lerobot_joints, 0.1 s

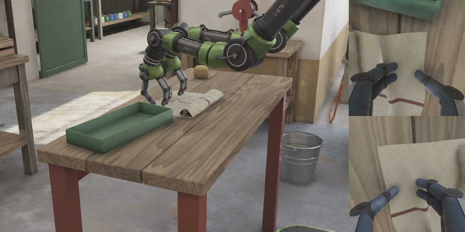R joints -15 32 66 -7 -71 -164, 663 -71 21, -20 0 -98, -98 0 20, 31, tips 0 -23 145, 12 25 146, -12 25 147. L joints -14 33 65 -7 -72 -165, 658 78 21, -24 0 -97, 97 0 -24, 30, tips 0 22 144, 12 -25 147, -12 -25 147. Torso joints 599. Base. Camera -87 1468 511, 42 -85 -33, -90 -44 -1
{"right_j1.pos": -15.1, "right_j2.pos": 32.4, "right_j3.pos": 65.6, "right_j4.pos": -7.4, "right_j5.pos": -70.6, "right_j6.pos": -164.4, "right_grip.pos": 24, "right_thumb_x.pos": 0.0, "right_thumb_y.pos": -23.1, "right_thumb_z.pos": 144.7, "right_index_x.pos": 11.5, "right_index_y.pos": 24.8, "right_index_z.pos": 146.4, "right_middle_x.pos": -11.5, "right_middle_y.pos": 24.8, "right_middle_z.pos": 146.8, "left_j1.pos": -14.3, "left_j2.pos": 32.8, "left_j3.pos": 65.1, "left_j4.pos": -6.7, "left_j5.pos": -72.4, "left_j6.pos": -164.9, "left_grip.pos": 24, "left_thumb_x.pos": 0.0, "left_thumb_y.pos": 22.5, "left_thumb_z.pos": 144.4, "left_index_x.pos": 11.5, "left_index_y.pos": -25.1, "left_index_z.pos": 146.7, "left_middle_x.pos": -11.5, "left_middle_y.pos": -24.9, "left_middle_z.pos": 146.6, "t1.pos": 599.4, "forward.pos": 0.0, "left.pos": 0.0, "turn_left.pos": 0.0}

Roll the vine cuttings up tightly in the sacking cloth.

{"right_j1.pos": -15.4, "right_j2.pos": 30.0, "right_j3.pos": 68.4, "right_j4.pos": -8.9, "right_j5.pos": -67.0, "right_j6.pos": -163.7, "right_grip.pos": 28, "right_thumb_x.pos": 0.0, "right_thumb_y.pos": -27.6, "right_thumb_z.pos": 145.7, "right_index_x.pos": 11.5, "right_index_y.pos": 25.6, "right_index_z.pos": 146.5, "right_middle_x.pos": -11.5, "right_middle_y.pos": 25.2, "right_middle_z.pos": 146.4, "left_j1.pos": -14.4, "left_j2.pos": 31.1, "left_j3.pos": 66.9, "left_j4.pos": -7.7, "left_j5.pos": -68.8, "left_j6.pos": -164.4, "left_grip.pos": 29, "left_thumb_x.pos": 0.0, "left_thumb_y.pos": 28.7, "left_thumb_z.pos": 146.0, "left_index_x.pos": 11.5, "left_index_y.pos": -25.4, "left_index_z.pos": 146.8, "left_middle_x.pos": -11.5, "left_middle_y.pos": -25.2, "left_middle_z.pos": 146.7, "t1.pos": 598.9, "forward.pos": 0.1, "left.pos": 0.1, "turn_left.pos": 0.0}
